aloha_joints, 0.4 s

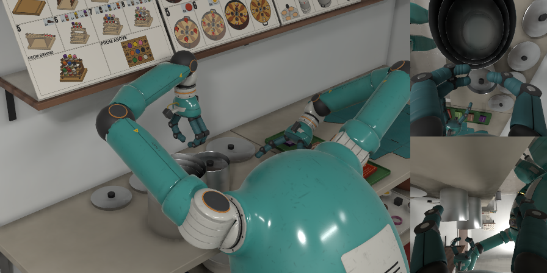R joints 62 121 -63 115 -9 60 -24, 361 -312 97, 0 81 -58, -100 0 0, 126, tips 0 -75 145, 12 74 147, -12 74 147. L joints 136 37 -74 84 -66 99 83, 458 -37 223, -8 0 -100, 100 5 -8, 25, tips 0 22 129, 12 -21 131, -12 -20 131. Torso joints 363. Base. Camera -753 1033 1110, 64 -60 -47, -68 -73 1
[2.376, 0.654, -1.299, 1.475, -1.145, 1.723, 1.444, 0.20, 0.000, 0.022, 0.129, 0.012, -0.021, 0.131, -0.012, -0.020, 0.131, 1.081, 2.103, -1.108, 2.009, -0.161, 1.052, -0.414, 1.00, 0.000, -0.075, 0.145, 0.012, 0.074, 0.147, -0.012, 0.074, 0.147, 0.363, 0.000, 0.000, 0.000]

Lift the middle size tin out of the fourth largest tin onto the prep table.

[2.381, 0.413, -1.328, 1.228, -1.207, 1.687, 1.360, 0.20, 0.000, 0.022, 0.129, 0.012, -0.021, 0.131, -0.012, -0.021, 0.130, 1.082, 2.103, -1.108, 2.009, -0.160, 1.052, -0.414, 1.00, 0.000, -0.075, 0.145, 0.012, 0.074, 0.146, -0.012, 0.073, 0.147, 0.363, 0.000, 0.000, 0.000]
